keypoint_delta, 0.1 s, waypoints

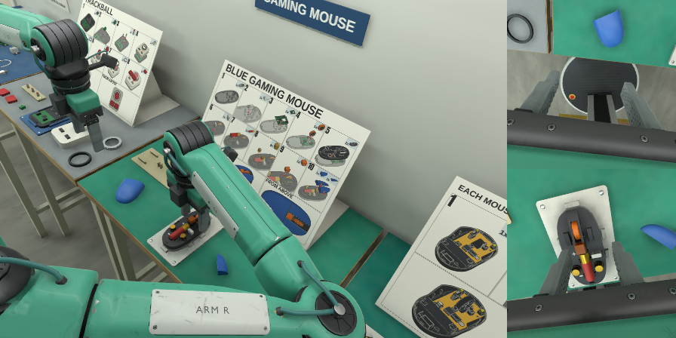R -87 617 513, 0 100 0, 72 0 -69, 50. L -326 496 627, 0 100 0, 71 0 -71, 77. Camera 1478, 5 67 74, 100 -7 0

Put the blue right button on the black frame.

R522497476496501514502501487 L500500499501499502500499500
